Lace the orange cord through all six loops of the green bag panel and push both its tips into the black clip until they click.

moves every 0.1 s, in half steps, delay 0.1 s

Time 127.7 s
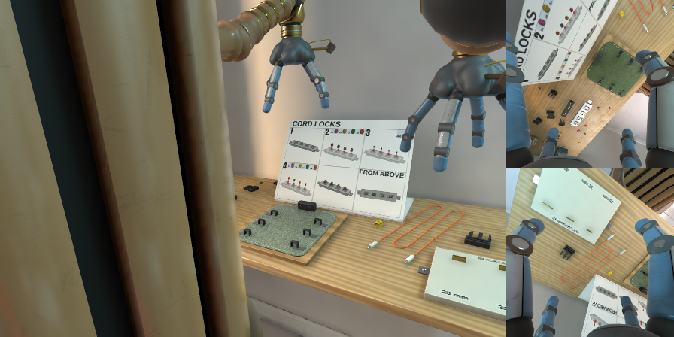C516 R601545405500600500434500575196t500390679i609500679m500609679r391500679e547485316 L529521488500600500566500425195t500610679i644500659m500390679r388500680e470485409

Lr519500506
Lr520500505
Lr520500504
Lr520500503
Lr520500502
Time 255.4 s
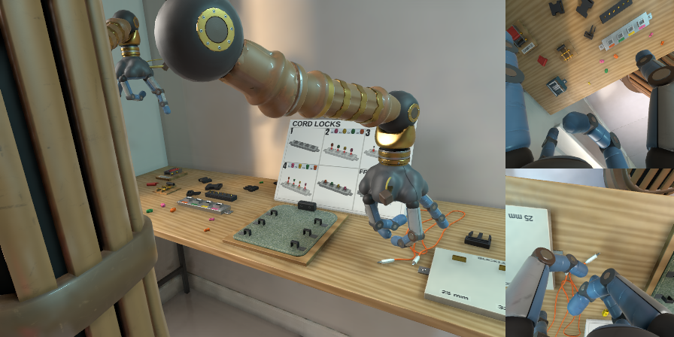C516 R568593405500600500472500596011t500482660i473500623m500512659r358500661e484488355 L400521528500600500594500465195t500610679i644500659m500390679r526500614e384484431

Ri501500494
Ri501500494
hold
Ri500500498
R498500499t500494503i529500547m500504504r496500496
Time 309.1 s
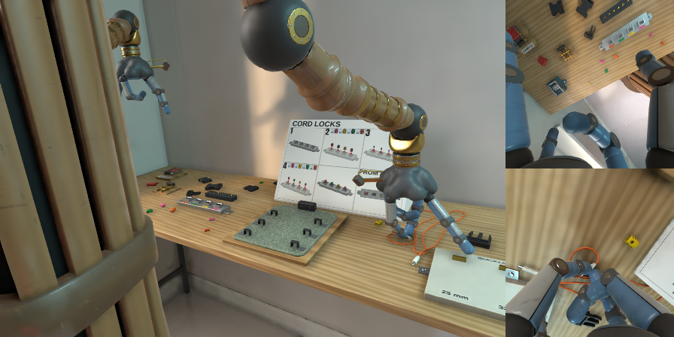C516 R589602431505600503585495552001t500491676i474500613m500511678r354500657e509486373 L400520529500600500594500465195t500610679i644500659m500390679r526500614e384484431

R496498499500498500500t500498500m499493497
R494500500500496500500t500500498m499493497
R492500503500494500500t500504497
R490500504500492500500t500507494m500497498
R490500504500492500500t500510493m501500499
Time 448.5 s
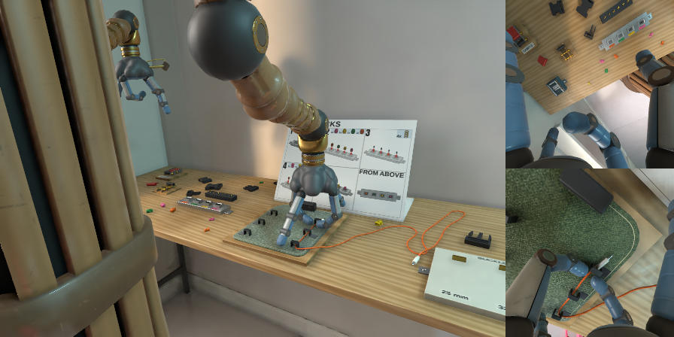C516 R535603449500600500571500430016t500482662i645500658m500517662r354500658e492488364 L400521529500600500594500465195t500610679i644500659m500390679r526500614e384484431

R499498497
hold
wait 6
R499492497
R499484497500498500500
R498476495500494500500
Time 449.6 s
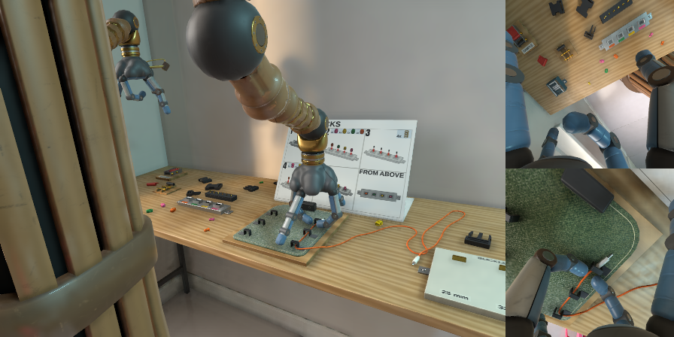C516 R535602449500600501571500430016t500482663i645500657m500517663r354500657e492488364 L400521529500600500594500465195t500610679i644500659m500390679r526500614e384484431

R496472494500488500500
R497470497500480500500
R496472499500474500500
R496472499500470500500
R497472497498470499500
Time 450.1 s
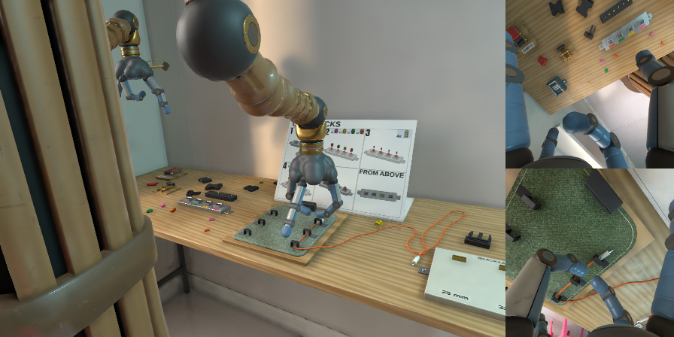C516 R534594448500600501582501443016t500482663i645500657m500517663r354500657e489488361 L400521528500600500594500465195t500610679i644500659m500390679r526500614e384484431

R499472497498472499500
R499472497500474500500
R498478499500478500500
R497486497499484502500
R499492497499492502500
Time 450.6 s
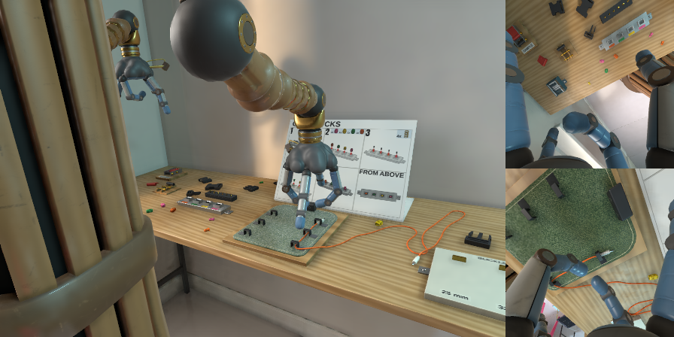C516 R533587448500600500594500466016t500482663i645500657m500517663r354500657e488488358 L400521528500600500594500465195t500610679i644500659m500390679r526500614e384484431

R501496498500498500500
hold
R499500497
Rt500500501m500501501r501500500
Rt500489508i496500504m500511508r505500504
Rt500464518i484500512m500537518r516500511
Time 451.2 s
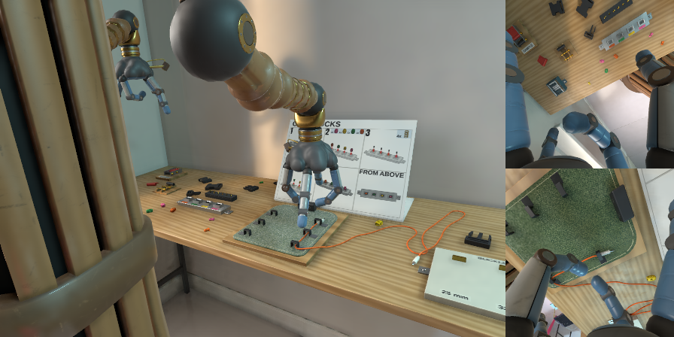C516 R533587448500600500595500468017t500482663i645500657m500518663r355500658e488488358 L400521529500600500594500465195t500610679i644500659m500390679r526500614e384484431

Rt500434519i472500518m500571519r527500517
Rt500431509i470500517m500576508r530500516
Rt500448498i479500510m500554498r521500510
Rt500471495i489500505m500529494r511500505
hold
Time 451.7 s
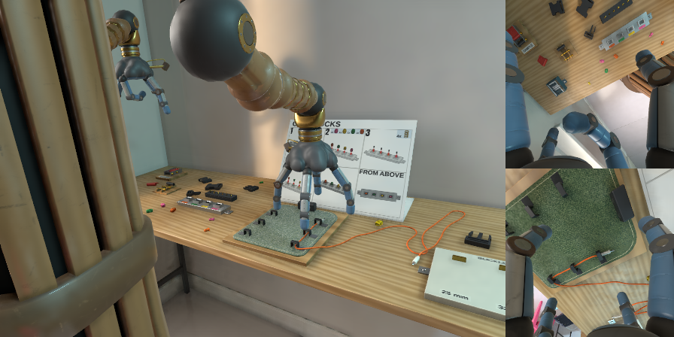C516 R533587448500600500595500467184t500399681i612500678m500602681r388500677e488488358 L400521529500600500594500465195t500610679i644500659m500390679r526500614e384484431

hold
R500498500500492500500t500506499i496500500m500498499r504500500
R502498501500484500500t500513500i491500500m500491500r509500500
R501500503500474500500i488500500m500488500r512500500
R503500503500468500500t500508500i488500500m500488500r512500500
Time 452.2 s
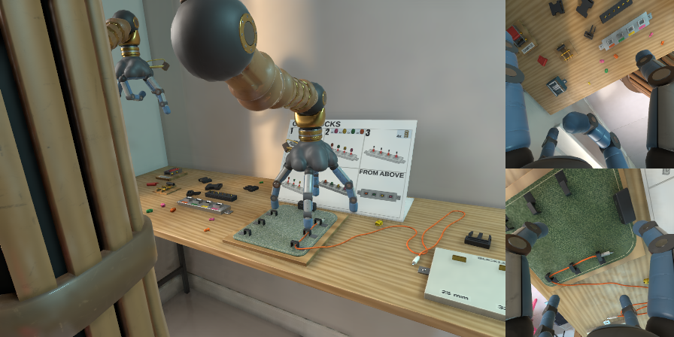C516 R534587448500600500597500476183t500400679i603500679m500603679r397500679e488488358 L400521528500600500594500465195t500610679i644500659m500390679r526500614e384484431

R505498504500464500500t500505500i489500500m500489500r511500500
R505498504500464500500t500504500i489500500m500489500r511500500
R503500503500466500500t500505500i489500500m500488500r512500500
R503500503500466500500t500506500i489500500m500488500r512500500
R503498503500464500500t500507500i489500500m500488500r512500500
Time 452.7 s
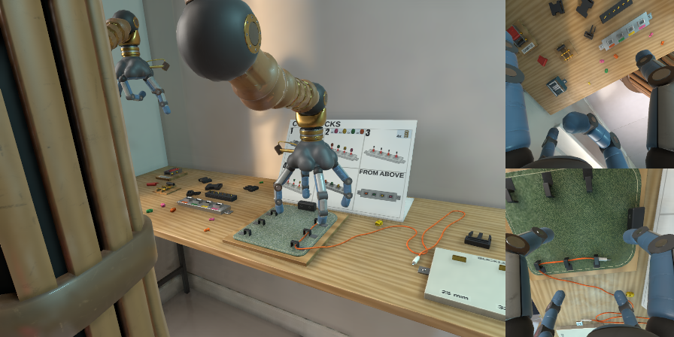C516 R535587450500600500600500510156t500410679i585500679m500585679r415500679e489488360 L400521529500600500594500465195t500610679i644500659m500390679r526500614e384484431

R503498503500464500500t500508500i488500500m500488500r512500500
R504500501502466501500t500508500i488500500m500488500r512500500
R504500501502466501500t500509500i488500500m500488500r512500500
R503500503500464500500t500509500i488500500m500488500r512500500
R504500506501464498500t500509500i488500500m500488500r512500500
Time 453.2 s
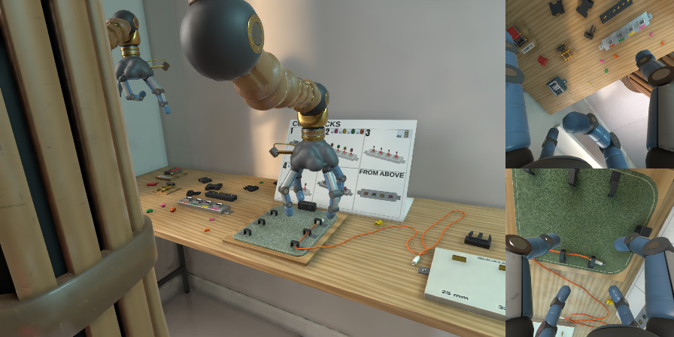C516 R536587451499600500590500543125t500422679i568500679m500567679r433500679e490488361 L400521529500600500594500465195t500610679i644500659m500390679r526500614e384484431

R505502504501466498500t500509500i488500500m500488500r512500500
R505502504500466500500t500511500i488500500m500488500r512500500
R504504506500466500500t500512500i488500500m500488500r512500500
R504506506500466500500t500512500i487500500m500488500r512500500
R507506505500464500500t500513500i487500500m500487500r512500500
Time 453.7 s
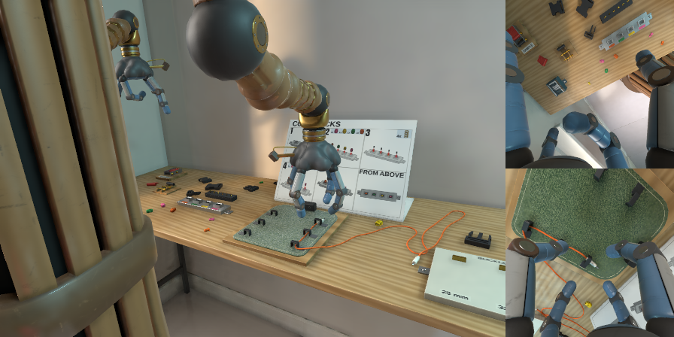C516 R537588453500600500570500571090t500439679i550500679m500549679r451500679e492488363 L400521529500600500594500465195t500610679i644500659m500390679r526500614e384484431

R507504505500464500500t500513500i487500500m500487500r513500500
R505506504500466500500t500514500i487500500m500487500r513500500
R505506504500466500500t500514500i487500500m500487500r513500500
R507504505500464500500t500514499i487500499m500487499r513500499
R507504505500464500500t500514499i493500499m500493499r506500499
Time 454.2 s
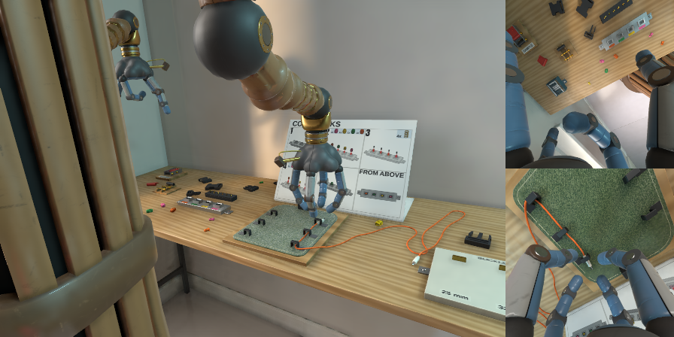C516 R539590455500600500542500591050t500461680i531500680m500530680r470500680e494488366 L400521529500600500594500465195t500610679i644500659m500390679r526500614e384484431

R505506504501466498500t500513499i494500499m500495499r506500499
R504506506503466499500t500502499i495500498m500495498r505500498
R506506507502464501500t500510495i480500491m500480491r520500491
R507504505500464500500t500504501i499500501m500500501r501500501
R507504505500466500500t500501502
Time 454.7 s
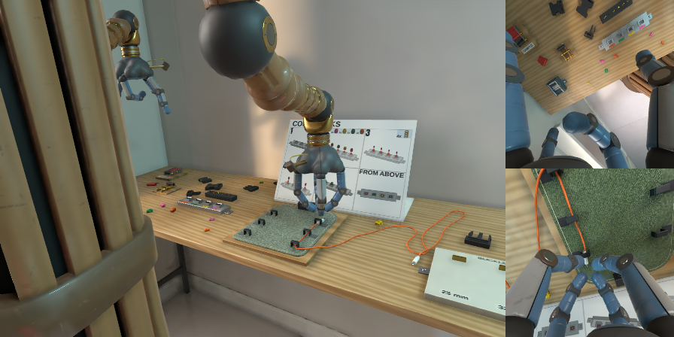C516 R540592457500600500508500600018t500476676i515500674m500514675r485500674e495488368 L400521528500600500594500465195t500610679i644500659m500390679r526500614e384484431

R507506505500466500500t500499503
R505504504500472500500
R502502501500480500500m500501500
R500500500
R500498500501498498500
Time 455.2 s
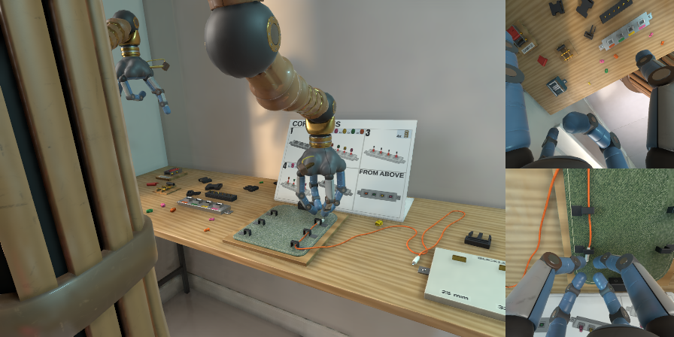C516 R541593459500600500483500599027t500477679i522500679m500523679r478500679e497487371 L400521529500600500594500465195t500610679i644500659m500390679r526500614e384484431

R501498498
hold
Rt500504500i498500500m500498500r502500500
R501500498500502500500t500505498i493500497m500494498r507500497
R501502498500506500500t500503500i498500500m500498500r502500500
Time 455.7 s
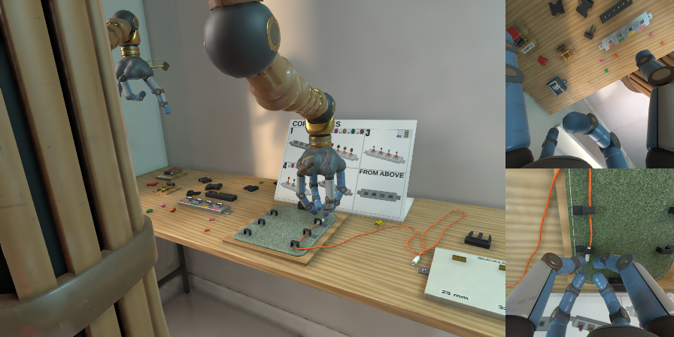C516 R542593459500600500482500598023t500479679i521500679m500522679r479500679e496487371 L400521528500600500594500465195t500610679i644500659m500390679r526500614e384484431

R503504499500508500500
R503506497500510500500m500501501
R504506495500510500500
R504506495500510500500
R503506497500508500500
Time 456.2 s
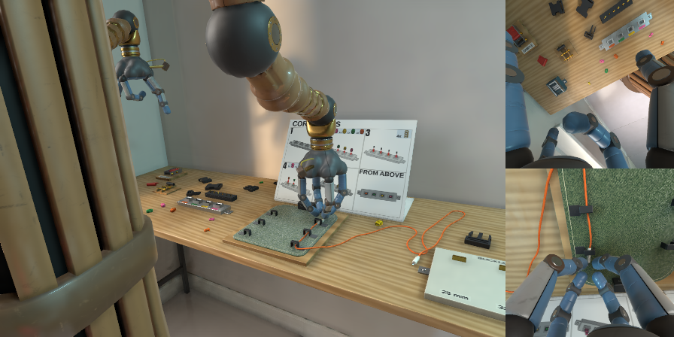C516 R542595458500600500489500599020t500480679i520500679m500520679r481500679e497487371 L400521529500600500594500465195t500610679i644500659m500390679r526500614e384484431

R503506497500506500500
R503508499
R501508498
R499506497
R499504497
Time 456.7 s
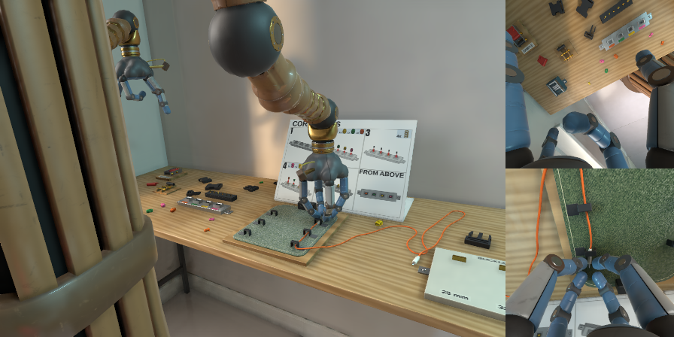C516 R543597458500600500494500600020t500480679i520500679m500520679r480500679e498487373 L400521529500600500594500465195t500610679i644500659m500390679r526500614e384484431

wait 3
R499500497
hold
R499500497
R499500497
R499502497
hold
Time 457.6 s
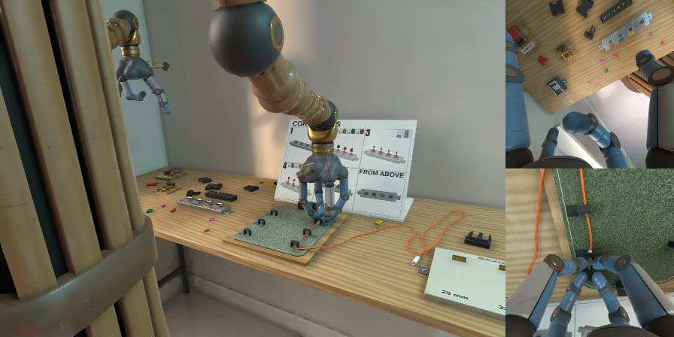C516 R543598458500600500494500600020t500480679i520500679m500520679r480500679e498487373 L400521528500600500594500465195t500610679i644500659m500390679r526500614e384484431

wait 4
Rt500499499
hold
Rt500501500i499500500r501500500
Rt500504500i495500500m500495500r505500500
hold
Rt500505500i494500500m500495500r506500500
Rt500504501i494500500m500494500r506500500
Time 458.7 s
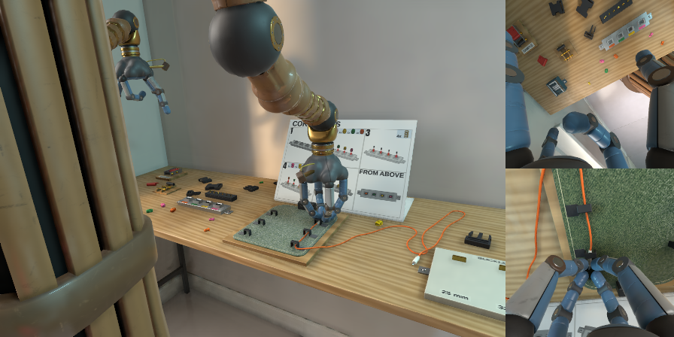C516 R543598458500600500494500600013t500484679i516500679m500516679r484500679e498487373 L400521529500600500594500465195t500610679i644500659m500390679r526500614e384484431

Rt500504501i494500500m500495500r506500500
R501500498t500500499i499500499m500494499r506500499
Rt500499499m500493499r506500499
Rt500503498i496500498m500497498r504501498
Rt500507498i490500496m499493496r507501496
